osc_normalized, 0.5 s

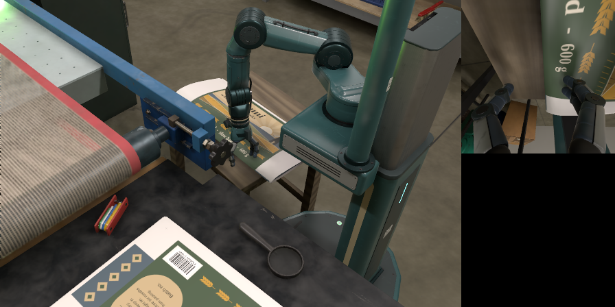R 337 117 645, -23 11 -97, -14 -99 -8, 72, tips 0 -44 122, 10 43 123, -10 43 123. Camera -382 937 1701, 50 -53 -69, -72 -69 1

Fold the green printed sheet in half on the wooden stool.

[-0.006, 0.003, -0.110, 0.000, 0.000, 0.000, -0.36, 0.000, 0.000, 0.000, 0.000, 0.000, 0.000, 0.000, 0.000, 0.000]
